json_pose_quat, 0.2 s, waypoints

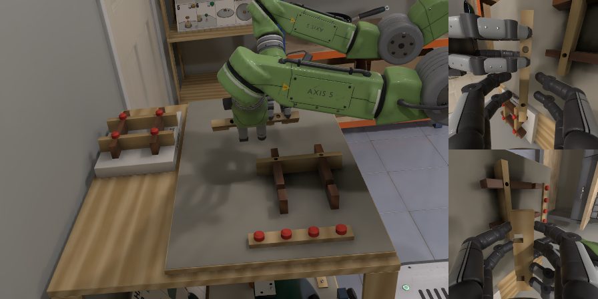R 502 -86 138, 0 71 -71, 0 71 71, 29, tips 18 -23 146, 18 22 146, -18 22 146, -18 -23 146. L 563 -65 149, -1 -72 -69, -2 69 -72, 37, tips 18 26 147, 18 -27 147, -18 -27 147, -18 27 147. Base. Camera 575 781 606, 5 -85 -53, -99 1 -11
{"right": {"position": [0.502, -0.086, 0.138], "rotation": [0.002, -0.002, -0.924, -0.382], "gripper": 0.029, "thumb": [0.018, -0.023, 0.146], "index": [0.018, 0.022, 0.146], "middle": [-0.018, 0.022, 0.146], "ring": [-0.018, -0.023, 0.146]}, "left": {"position": [0.563, -0.065, 0.149], "rotation": [0.007, 0.005, -0.920, 0.391], "gripper": 0.037, "thumb": [0.018, 0.026, 0.147], "index": [0.018, -0.027, 0.147], "middle": [-0.018, -0.027, 0.147], "ring": [-0.018, 0.027, 0.147]}, "base": [0.000, 0.000, 0.000]}

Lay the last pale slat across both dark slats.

{"right": {"gripper": 0.015, "thumb": [0.018, 0.002, 0.134], "index": [0.018, -0.014, 0.127], "middle": [-0.018, -0.016, 0.127], "ring": [-0.018, 0.015, 0.127]}, "left": {"position": [0.563, -0.072, 0.143], "rotation": [0.003, 0.006, -0.920, 0.391], "gripper": 0.029, "thumb": [0.018, 0.021, 0.147], "index": [0.018, -0.022, 0.147], "middle": [-0.018, -0.022, 0.147], "ring": [-0.018, 0.022, 0.147]}}
